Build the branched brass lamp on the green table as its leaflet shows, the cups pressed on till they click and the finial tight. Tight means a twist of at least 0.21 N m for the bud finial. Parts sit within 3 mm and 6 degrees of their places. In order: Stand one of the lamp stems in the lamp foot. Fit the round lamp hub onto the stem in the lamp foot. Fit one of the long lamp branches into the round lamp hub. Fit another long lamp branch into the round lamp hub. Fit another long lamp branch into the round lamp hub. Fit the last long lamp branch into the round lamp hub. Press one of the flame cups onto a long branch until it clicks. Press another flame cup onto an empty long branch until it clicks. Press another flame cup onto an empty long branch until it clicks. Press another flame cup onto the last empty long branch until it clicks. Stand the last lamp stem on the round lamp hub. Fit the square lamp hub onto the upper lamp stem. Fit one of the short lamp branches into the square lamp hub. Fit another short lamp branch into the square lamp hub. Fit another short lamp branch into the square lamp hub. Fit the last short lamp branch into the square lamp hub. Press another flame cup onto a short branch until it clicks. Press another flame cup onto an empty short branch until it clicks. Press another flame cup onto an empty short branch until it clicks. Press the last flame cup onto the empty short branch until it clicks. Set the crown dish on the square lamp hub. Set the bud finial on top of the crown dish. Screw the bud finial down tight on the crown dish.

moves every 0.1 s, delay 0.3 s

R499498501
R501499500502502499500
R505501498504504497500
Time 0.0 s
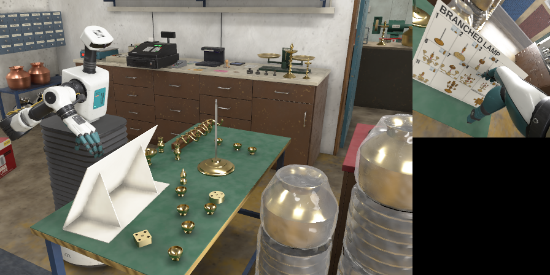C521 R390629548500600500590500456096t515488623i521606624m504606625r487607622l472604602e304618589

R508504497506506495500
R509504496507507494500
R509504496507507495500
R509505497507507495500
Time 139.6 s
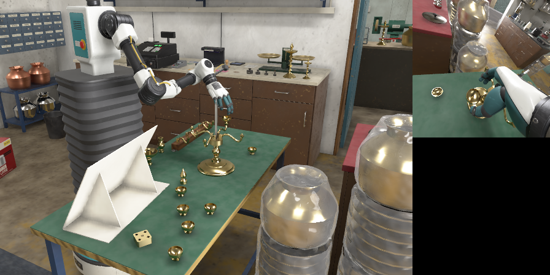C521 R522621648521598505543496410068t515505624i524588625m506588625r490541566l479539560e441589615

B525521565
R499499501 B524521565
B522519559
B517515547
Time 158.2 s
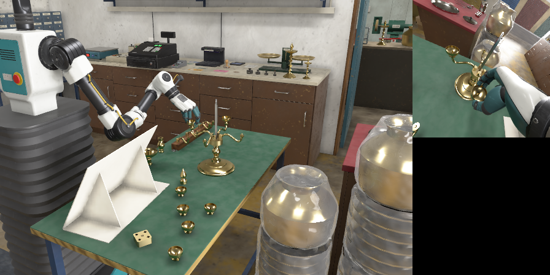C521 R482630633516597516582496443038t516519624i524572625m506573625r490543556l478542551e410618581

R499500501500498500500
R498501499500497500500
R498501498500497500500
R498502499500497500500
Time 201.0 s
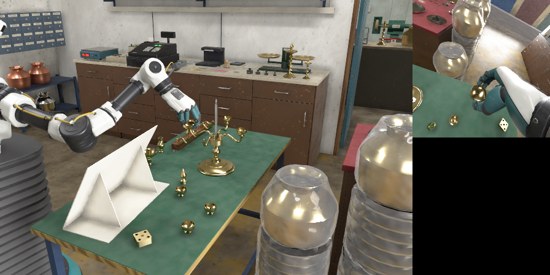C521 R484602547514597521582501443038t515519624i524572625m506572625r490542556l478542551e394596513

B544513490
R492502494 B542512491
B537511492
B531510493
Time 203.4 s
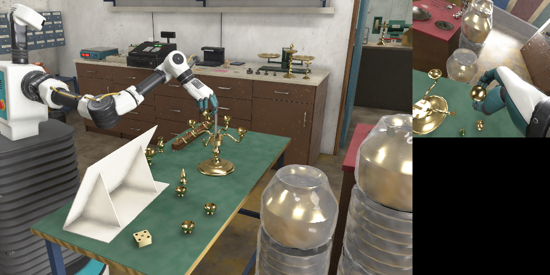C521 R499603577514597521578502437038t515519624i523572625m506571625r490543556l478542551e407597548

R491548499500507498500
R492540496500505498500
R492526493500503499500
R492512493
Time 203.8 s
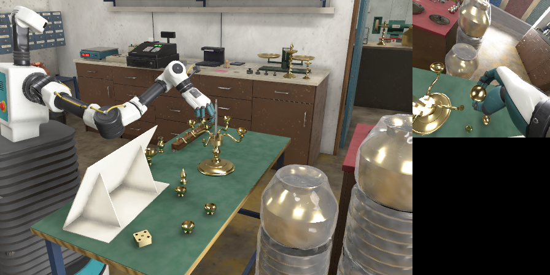C521 R498617584518597518571500430038t515519624i523572625m506571625r490543556l478542551e406603548

hold
hold
hold
hold
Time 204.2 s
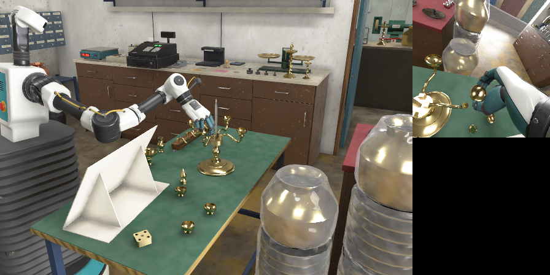C521 R498624584518597517570499428038t515519624i523572625m506571625r490543556l478542551e405605547

R492500492500501499500
R491499490
R490499490t500520496
R490499489
hold
R491500491500500500500
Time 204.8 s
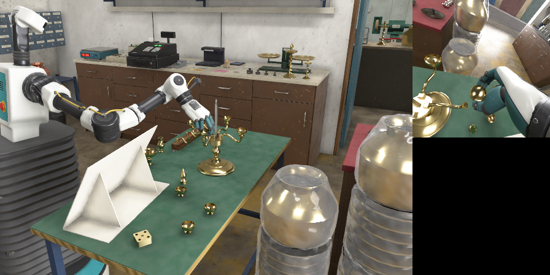C521 R498624583518597516569499428038t515519624i523572625m506571625r490543556l478542551e404604546

hold
R491500494
R489498501502500498500
R487498509503500498500
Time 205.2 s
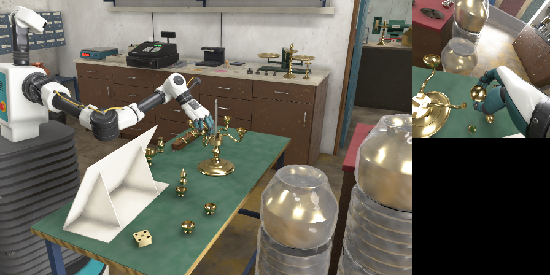C521 R497624583518597516569499428038t514519624i523572625m506571625r490543556l478542551e404603546

R487502513503500498500
R489508513503500499500
R492511504502500499500
R495511495
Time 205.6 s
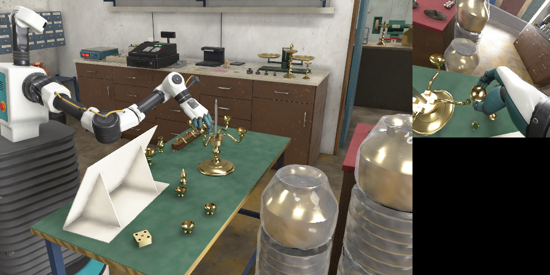C521 R495624589519596519569500428038t514519624i523572625m506571625r490543556l478542551e405609550

R496508490
R496506490
R495505492
R494504493
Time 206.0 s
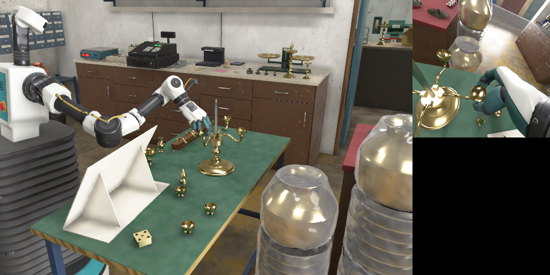C521 R495628592519596520569501428038t514519624i523572625m506571625r490543556l478542551e405612552

R494502493
hold
hold
R496500492500499500500
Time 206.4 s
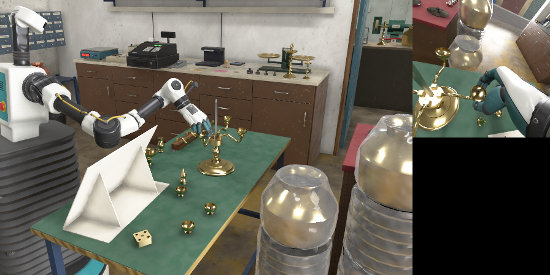C521 R495630591519596520570501428038t514519624i523572625m506571625r490543556l478542551e404612550

R498500492500498500500
R498501492500497500500t502521496
R497502492499498500500
R496503493
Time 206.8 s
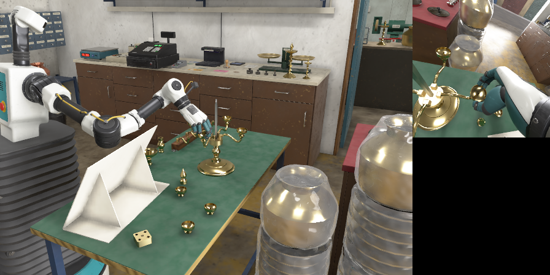C521 R495630591519596520570501429038t514519624i523572625m506571625r490543556l478542551e404612550

R496505494
hold
R495503494
hold
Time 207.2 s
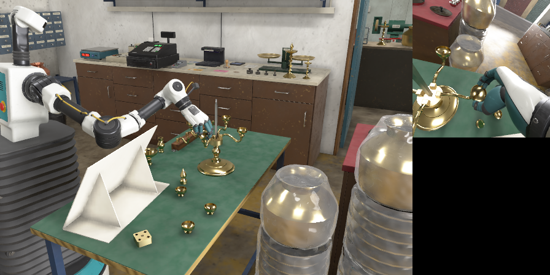C521 R496631591518596520572501431038t514519624i523572625m506571625r490543556l478542551e404613551

hold
R495503495
R495505495
hold
R496504495
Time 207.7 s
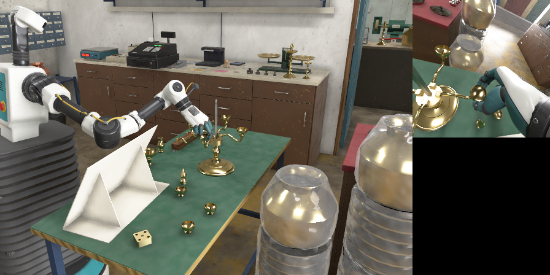C521 R496632590518596520572501431038t514519624i523572625m506571625r490543556l478542551e404613551

hold
hold
Rt502515497i499493498m500493498
Rt501505499i500497499m500497499
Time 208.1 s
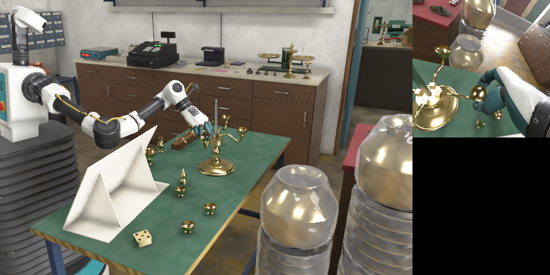C521 R496632590518596520572501431038t514519624i523572625m506572625r490543556l478542551e404613551

Rt500499500i500501500m500501500
Rt500497500i500503500m500503500
Rt500495500i500505500m500505500
R495500494501500499500t501488500i500514500m500513500r500498503l500498504
Rt501490500i500512500r500497504l500499503
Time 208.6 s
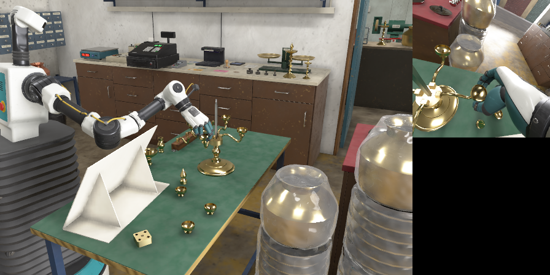C521 R496633591517596520572501431041t514517624i524573625m506573624r490543556l478542551e404613551

Rt501494500i500508500m500508501r500498506l501498506
Rl500500503
Rl500500503
Rr500500502l500500502
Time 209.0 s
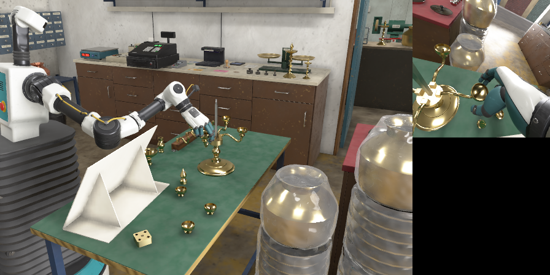C521 R496633591517596520572501431064t515507624i524586625m506585625r490540560l478540555e404613551

Rr500500502
Rr500500502
Rr500500502l501500501
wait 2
Rl500499501
hold
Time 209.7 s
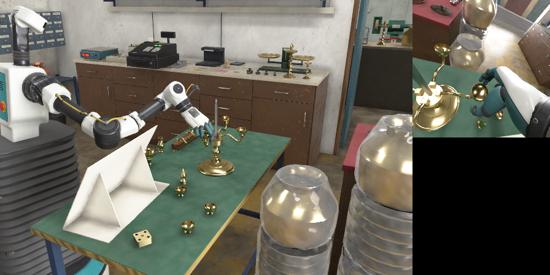C521 R497633591517596520572502431065t515507624i524587625m506586626r490540565l479540559e404613551

R495499494
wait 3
R493489491t500499500i500501500m500501500
R491479489500500500500
R495473491501498499500
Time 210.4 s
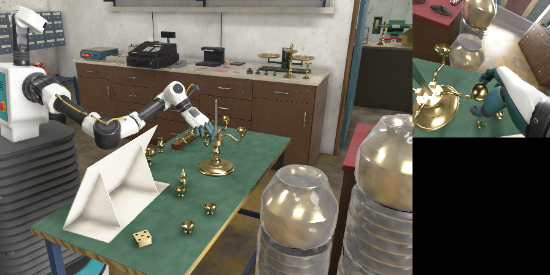C521 R497633591517596520572501431065t515507624i524587625m506586626r490540566l479539560e404613551

R501475497502495498500
R511481509503493497500
R514489523503492497500
R501495538503491497500
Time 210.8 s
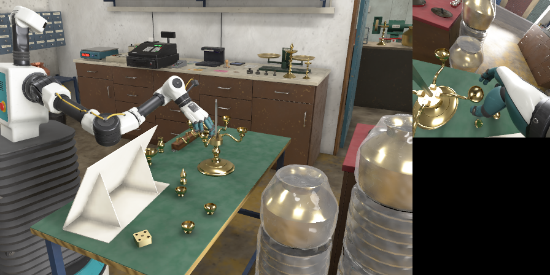C521 R496626590517596521573502432066t515506624i524587625m506587625r490540566l479539560e405609550

R483496545504490496500
R471497543504489496500
R466498540504489496500
R464500538505490497500
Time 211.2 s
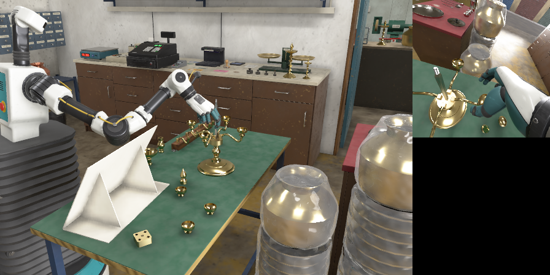C521 R501620601517595527581502441066t515506624i524588625m506587625r490540566l479539560e409617567

R464501537505490498500
R463501537505489498500
R462502537505489498500
R460506536505489499500
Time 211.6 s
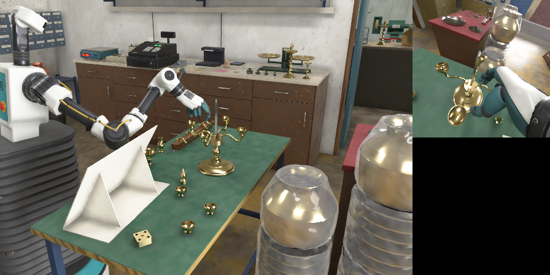C521 R489619621517592534589500455066t515506624i524588625m506587625r490540566l479539560e406623570

R460510534504489499500
R458516531505488499500
R458524526505488499500
R462532515505489499500
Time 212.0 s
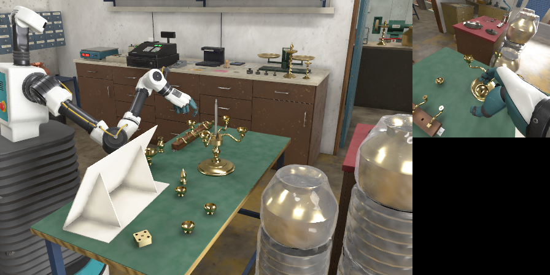C521 R473621638514589543595500470066t515506624i524588625m506587625r490540566l479539560e402632577

R464539507505490499500
R469542500504490500500
R473543497504490500500
R477543499504490500500
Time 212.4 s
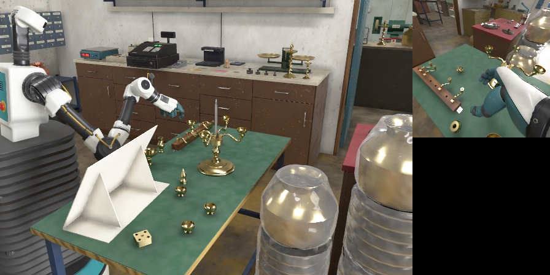C521 R454633651507586551599499488066t515506624i524588625m506587625r490540566l479539560e388646575

R480540502504491500500
R487531505503493500500
R493521506502496500500
R497510504
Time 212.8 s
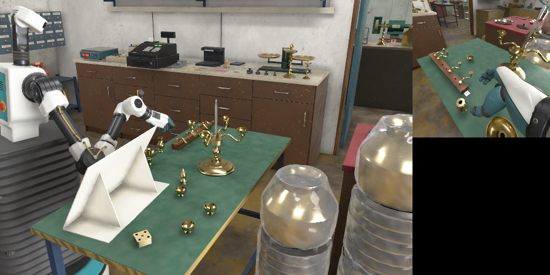C521 R443651652499583556600499503066t515506624i524588625m506587625r490540566l479539560e376651561

R499503500
hold
hold
R499509505
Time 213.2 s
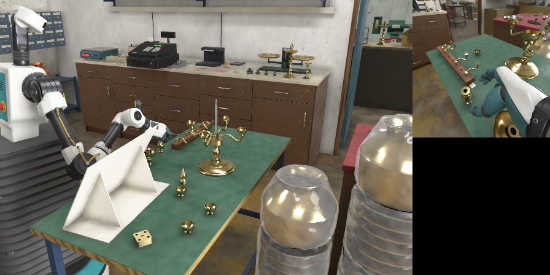C521 R441658655496581558600499508066t515506624i524588625m506587625r490540566l479539560e371654563

R499519513499500500500
R498526519
R497528520
R497524516
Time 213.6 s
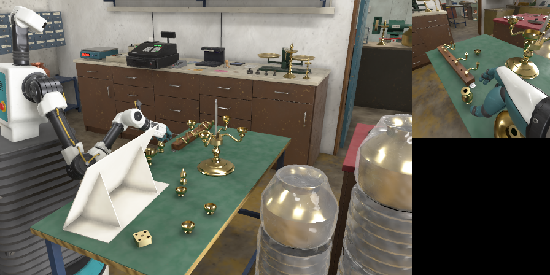C521 R441660655496581558600499508066t515506624i524588625m506587625r490540566l479539560e370655565

R498518511
R498509506
R498503501
R499500499
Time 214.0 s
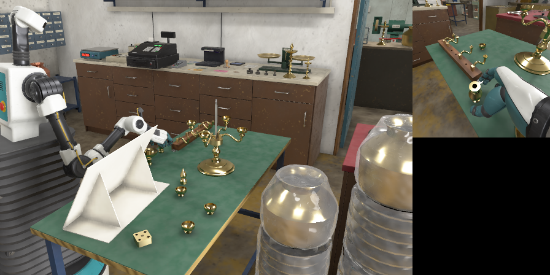C521 R440671664496582557600500508066t515506624i524588625m506587625r490540566l479539560e361662580

hold
hold
hold
hold
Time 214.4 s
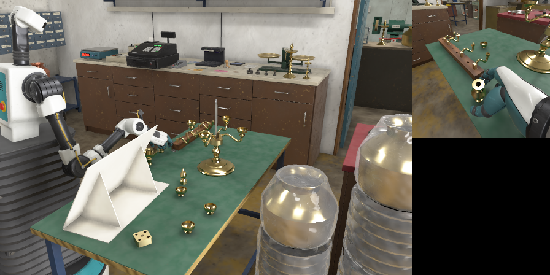C521 R440673665496582557600499508066t515506624i524588625m506587625r490540566l479539560e359663582

R500500499
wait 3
Rt500506500i500495500m500495500
hold
Ri500495500m500495500
Rt500505500i500495500m500495500
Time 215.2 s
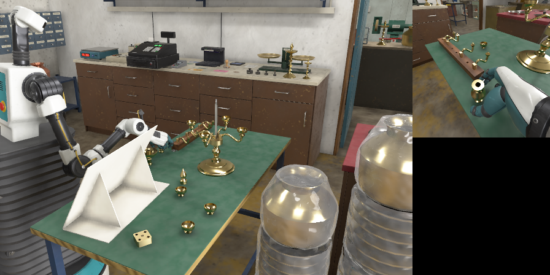C521 R441674665496582557600499508065t515507624i524587625m506586626r490540566l479539560e359663582

Rt500504500i500495500m500495500
Rt500504500i500495500m500495500
Rt500504500i500495500m500495500
Rt500504500i500495500m500495500
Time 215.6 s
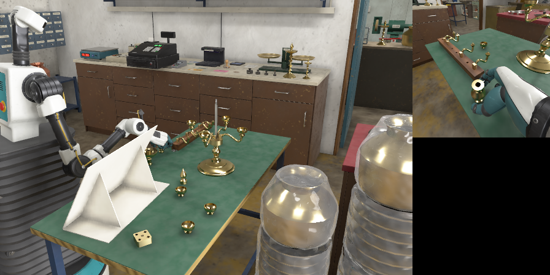C521 R441674665496582557600499508053t515513624i524581625m506580626r490540566l479539560e359663582

Rt500504500i500495500m500495500
Rt500504500i500495500m500494500
Rt500504500i500495500m500494500
Rt500504500i500495500m500494500
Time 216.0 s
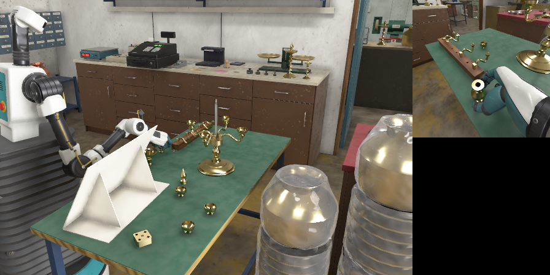C521 R441674665496582557600499508042t515518624i524574625m506574626r490540566l479539560e359663582

Rt500504500i500495500m500494500
Rt500502500i500499500m500498499
Rt500508498i499497499m500497498r500500498l500501498
Rt501514497i499494498m500495497r500500497l501500497
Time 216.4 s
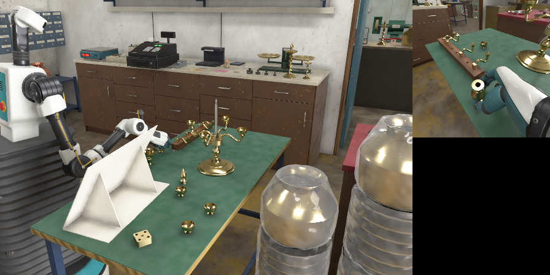C521 R441674665496582557600499508033t515521624i524570626m506568626r490540566l479539560e359663582

Rt501514497i499493498l501501497
R499499499500500500500t501515497i499492498m500493498r500500497l501501497
Rt501514497r500500497
Rl500500498
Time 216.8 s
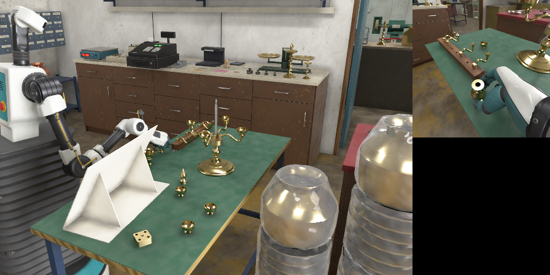C521 R441674665496582557600500508031t515522624i524569625m506567625r490540564l479539558e359663582

Rr500500497l500500498
hold
Rr500501497l500501498
hold
R499496499
R499490499r500501498l500501498
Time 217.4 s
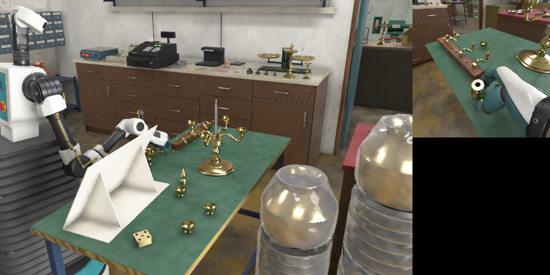C521 R441674665495582557600500508030t515522624i524569625m506566625r490540559l479540554e359663582

R499485499
R498483499
R498486499r499502499
R499493499
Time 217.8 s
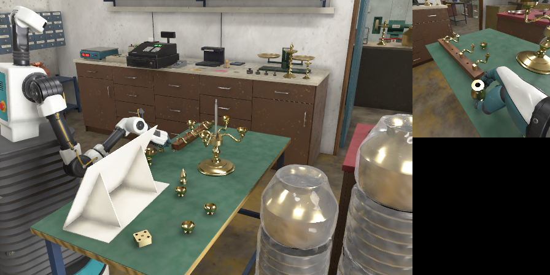C521 R441671665496582557600500508030t514522624i524569625m506566625r490541557l478541552e360662582

hold
R499499499
hold
R499492498500502500500
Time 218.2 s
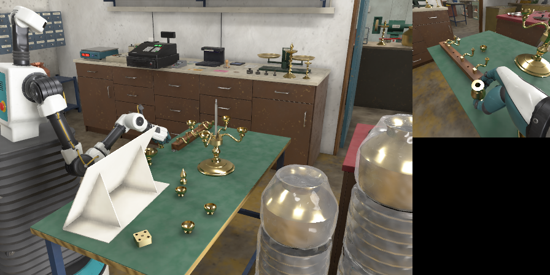C521 R441667665496582557600500508030t514522624i524569625m506566625r490543556l478542551e362662583

R500482497500504500500
R504470495500507500500
R509461490500510500500
R515456485500512500500
R521455480500513500500t503514497m500494498
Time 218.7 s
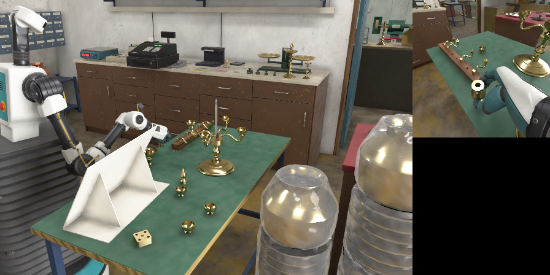C521 R441664665497582557600500505030t514522624i524569625m506566625r490543556l478542551e363662584

R524457478500513500500
R526458475500513500500
R528460473500513500500
R530462472500514500500
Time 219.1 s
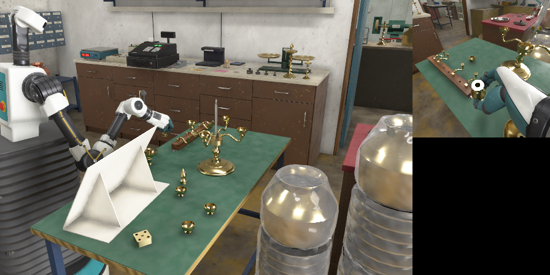C521 R448647659506582557599500489030t514522624i524569625m506566625r490543556l478542551e374657585

R531462471500514500500
R530462471500513500500
R530462471500514500500
R530463471500514500500
